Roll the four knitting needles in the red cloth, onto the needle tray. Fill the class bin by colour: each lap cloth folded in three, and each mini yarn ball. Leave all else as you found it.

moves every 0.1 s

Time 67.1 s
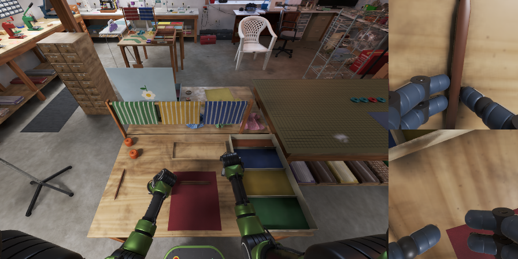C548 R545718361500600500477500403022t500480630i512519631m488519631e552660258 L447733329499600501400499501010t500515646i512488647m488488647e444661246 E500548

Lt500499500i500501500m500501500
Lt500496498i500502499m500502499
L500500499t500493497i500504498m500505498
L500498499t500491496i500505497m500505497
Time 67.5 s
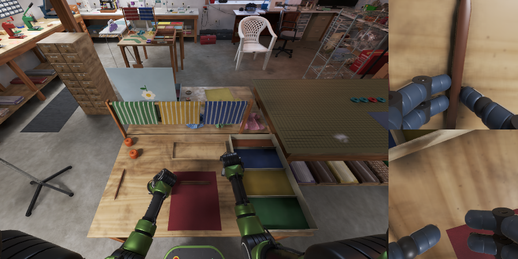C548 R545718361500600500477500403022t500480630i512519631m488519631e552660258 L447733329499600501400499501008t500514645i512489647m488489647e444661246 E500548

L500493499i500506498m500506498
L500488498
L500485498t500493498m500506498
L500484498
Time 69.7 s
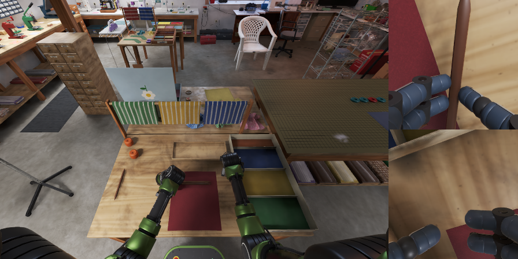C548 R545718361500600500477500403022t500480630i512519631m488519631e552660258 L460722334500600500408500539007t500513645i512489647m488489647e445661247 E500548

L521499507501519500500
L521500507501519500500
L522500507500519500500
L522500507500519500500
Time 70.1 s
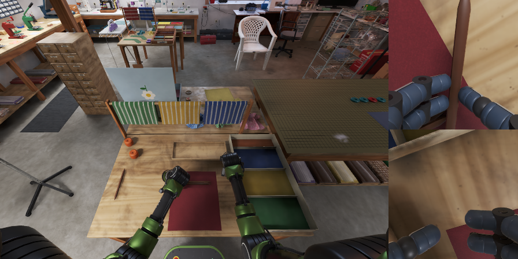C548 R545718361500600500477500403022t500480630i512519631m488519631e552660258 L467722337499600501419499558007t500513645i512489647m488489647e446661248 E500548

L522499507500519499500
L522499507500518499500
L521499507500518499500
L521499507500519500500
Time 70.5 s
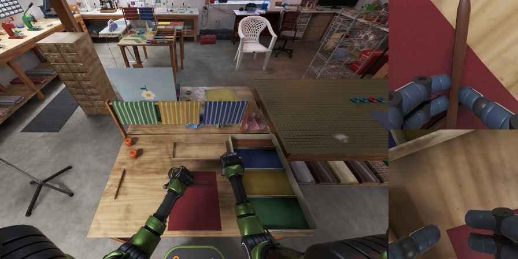C548 R545718361500600500477500403022t500480630i512519631m488519631e552660258 L475722340500600500433500575007t500513645i512489647m488489647e447661250 E500548

L521499507501519500500
L522499507501519500500
L522499508501519499500
L521499508500519499500
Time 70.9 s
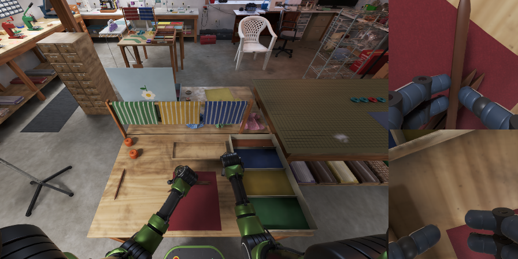C548 R545718361500600500477500403022t500480630i512519631m488519631e552660258 L482722343500600501452499588007t500513645i512489647m488489647e449661252 E500548

L521499508500519500500
L521500507500519500500
L520500507500519500500
L520501507500519499500
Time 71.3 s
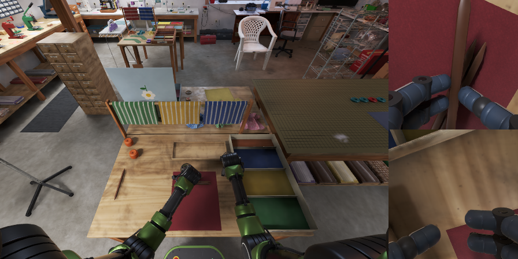C548 R545718361500600500477500403022t500480630i512519631m488519631e552660258 L490722345500600500472500596007t500513645i512489647m488489647e451660254 E500548

L521504507501518499500
L523508507501518499500
L520512506500515500500
L516513505500512500500
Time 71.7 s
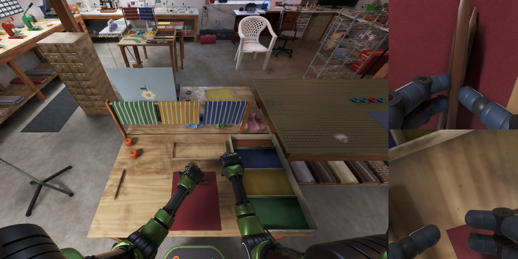C548 R545718361500600500477500403022t500480630i512519631m488519631e552660258 L497725348500600500493500600007t500513645i512489647m488489647e453660257 E500548

L510510502500508500500
hold
hold
hold
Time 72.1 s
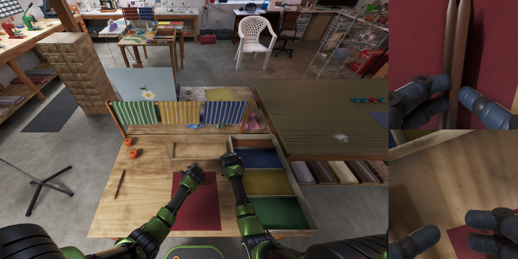C548 R545718361500600500477500403022t500480630i512519631m488519631e552660258 L499727349500600500500500600007t500513645i512489647m488489647e454659259 E500548

hold
L500501500
L500503500
L500505501
L500505501
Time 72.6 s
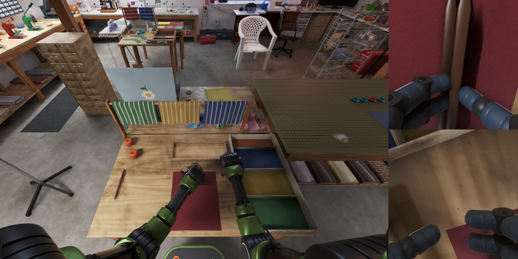C548 R545718361500600500477500403022t500480630i512519631m488519631e552660258 L500728349500600500500500600007t500513645i512489647m488489647e454659259 E500548

hold
hold
hold
hold
Lt500497499i500503499m500503499
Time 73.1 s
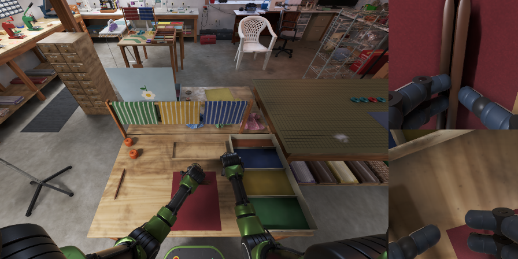C548 R545718361500600500477500403022t500480630i512519631m488519631e552660258 L500729349500600500500500600007t500513645i512489647m488489647e454659259 E500548

Lt500501500i500501500m500501500
Lt500502500i500498500m500498500
Lt500502500i500497500m500497500
Lt500503500i500496500m500496500
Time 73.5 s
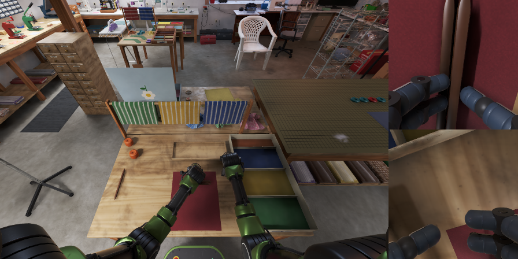C548 R545718361500600500477500403022t500480630i512519631m488519631e552660258 L500729349500600500500500600012t500516646i512487647m488487647e454659259 E500548

Lt500506500i500492500m500493500
Lt500504500
hold
Li500498500
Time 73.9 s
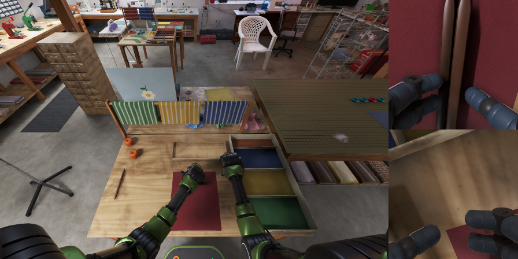C548 R545718361500600500477500403022t500480630i512519631m488519631e552660258 L500729349500600500500500600023t500520646i512480647m488481647e454659259 E500548

hold
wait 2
L498489499500499500500
L495479499500497499500
L483473498500492499500
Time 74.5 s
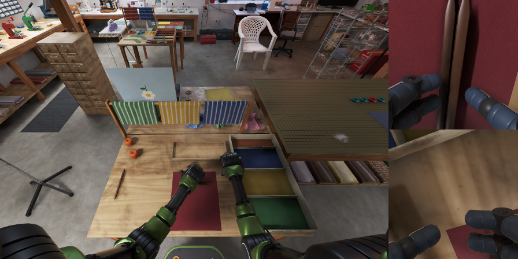C548 R545718361500600500477500403022t500480630i512519631m488519631e552660258 L499725349501600500498500600023t500520646i512480647m488481647e454659259 E500548

L471474498500488500500
L458482498500483500500
L449490499500480500500
L445497499500479500500
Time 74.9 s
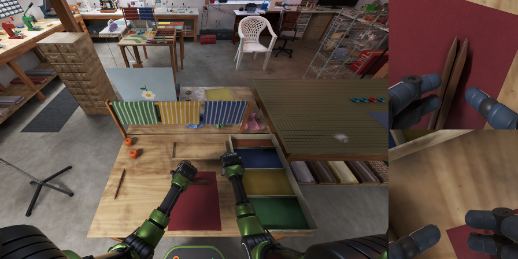C548 R545718361499600500477500403022t500480630i512519631m488519631e552660258 L485720349501600500478500598023t500520646i512480647m488481647e450660255 E500548

L443499498500478501500
L443500497500478501500
L443501497500478501500
L443501498500478501500
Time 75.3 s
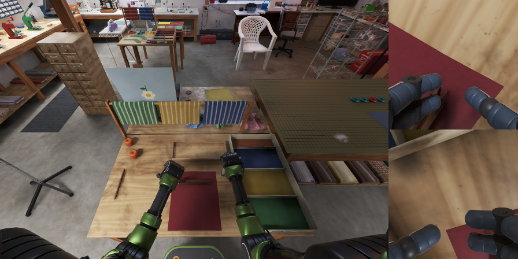C548 R545718361500600500477500403022t500480630i512519631m488519631e552660258 L466720349501600500454500589023t500520646i512480647m488481647e446661251 E500548

L443500498500478501500
L443499498500479501500
L444499498500479500500
L444500499500478500500
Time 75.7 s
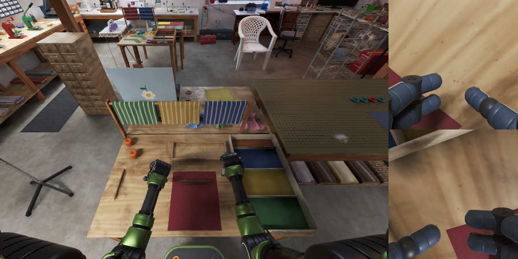C548 R545718361500600500477500403022t500480630i512519631m488519631e552660258 L446720348501600501434500575023t500520646i512480647m488481647e445661249 E500548

L443500499500478501500
L443500499500478501500
L443500499500478501500
L443501499500478501500
